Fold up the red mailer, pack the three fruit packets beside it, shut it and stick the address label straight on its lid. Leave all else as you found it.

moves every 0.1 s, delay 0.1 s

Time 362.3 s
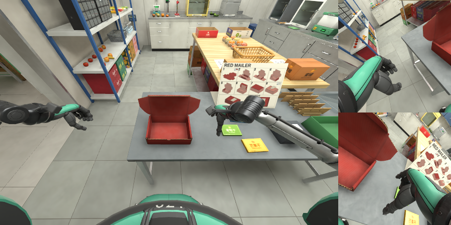C548 R561605330501600497502503600069t515488623i515602625m506543574r490540566l479539559e622564249 L411598324520598499501499400036t515479624i521428625m504427625r487427622l473425610e380552218 E500544

hold
hold
hold
L501499499
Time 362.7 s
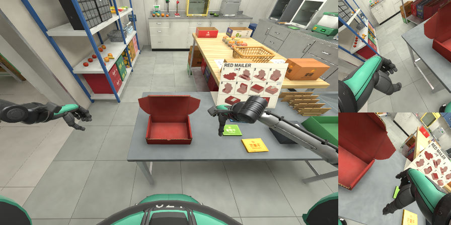C548 R562605330501600497502503600069t515488623i515602625m506543574r490540566l479539559e623563248 L411598324519598498501498400036t515479624i521428625m504427625r487427622l473425610e380551218 E500544

hold
hold
R500499499
L501500500
R501500500
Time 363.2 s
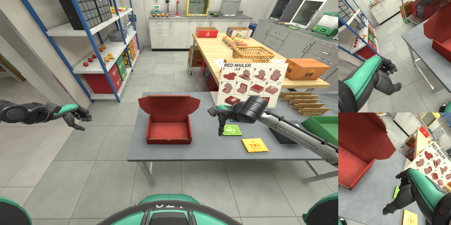C548 R562605330501600497502503600069t515488623i515602625m506543574r490540566l479539559e623563248 L411598324519598498501498400036t515479624i521428625m504427625r487427622l473425610e380552218 E500544

Ri501504499m500500503r500500501
R500500500i503504499m499501518r500496509l500500502 L500499500
Ri505504499m498519540r498509538l501500523
Ri505502500m498550545r496543554l498521545
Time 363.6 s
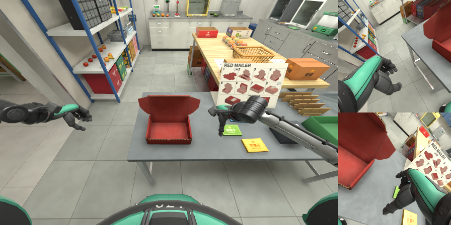C548 R562605330502600497502503600070t515488623i516604624m506543580r490539568l479539560e623563248 L411598324519598498501498400036t515479624i521428625m504427625r487427622l473425610e380552218 E500544

Rm499559531r496561544l492556542
Rm500544511r499553518l492559521
Rm500520501r501529500l495543498
Rr501514497l500516494
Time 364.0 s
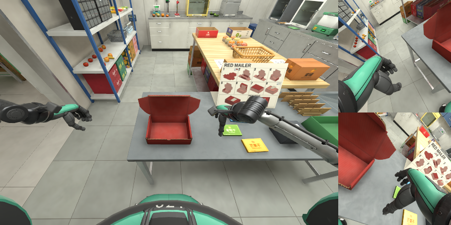C548 R562605330501600497502503600096t516488623i521606624m504600626r487593624l472586609e623563248 L411598324519598498501498400036t515479624i521428625m504427625r487427622l473425610e380552218 E500544

Rl501508496
hold
Rr500501500 E494500
E473499
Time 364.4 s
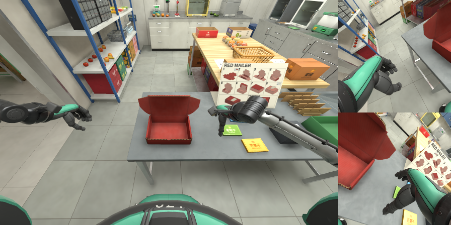C548 R562605330501600497502503600096t515488623i521606624m504606626r487607621l472603603e623563248 L411598324519598498501498400036t515479624i521428625m504427625r487427622l473425610e380552218 E500544

E443499
E416498
E406499
E419499
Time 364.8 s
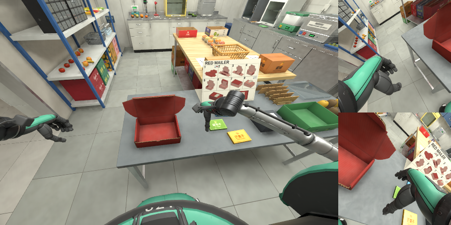C547 R542605339502600498484503599096t515488623i521606624m504606626r487607621l472604602e617563270 L395598305519598502519498402036t515479624i521428625m504427625r487427622l473425610e384552195 E489544

E448499
hold
hold
hold
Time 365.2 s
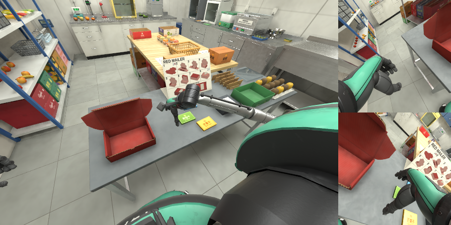C547 R510605345503600498457503590096t515488623i521606624m504606626r487607621l472604602e601563299 L378598272518598507546498411036t515479624i521428625m504427625r487427622l473425610e398552163 E473544

hold
hold
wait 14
R512506514
R523513528
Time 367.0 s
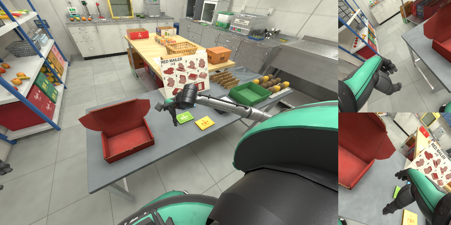C547 R509605345502600498456503590096t516488623i521606624m504606626r487607621l472604602e601563300 L378598270518598507547498411036t515479624i521428625m504427625r487427622l473425610e399552162 E472544

R529517535
R529517534500499500500
R529516534
R528516534
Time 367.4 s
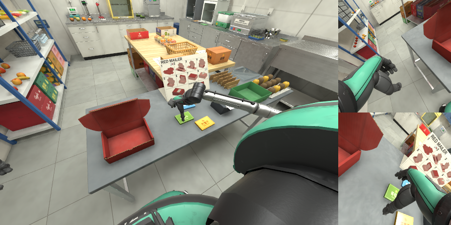C547 R521612360503600498455503589096t516488623i521606624m504606626r487607621l472604602e605558298 L378598270518598507547498411036t515479624i521428625m504427625r487427622l473425610e399552162 E472544

R528517533
R528516530
R518510519
hold
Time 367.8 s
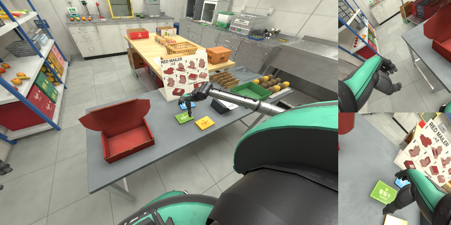C547 R531618372503600498455503589096t516488623i521606624m504606626r487607621l472604602e606556298 L378598270518598507547498412036t515479624i521428625m504427625r487427622l473425610e399552162 E472544

R500499500501499500500
hold
R500500500500500500500
R500500500
